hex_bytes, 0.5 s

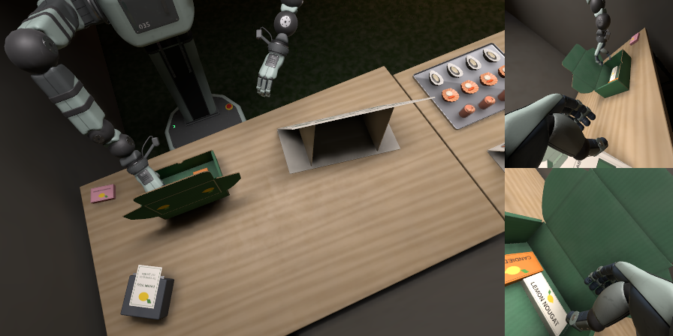R -336 847 249, 15 98 -14, 54 -20 -81, 48, tips 13 9 104, 18 70 106, 3 69 105, -10 70 102. L -7 758 575, -10 97 -24, 40 26 88, 31, tips 12 -18 104, 18 -61 105, 3 -61 105, -11 -61 102. Base. Camera 1732, -6 93 36, 100 6 0

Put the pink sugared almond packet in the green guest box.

5456066DC8DF74C9A419C80077480180088E7FE7FF88E8017FF8838028008008008008008009EF800800800800800800800800800800800800800800800
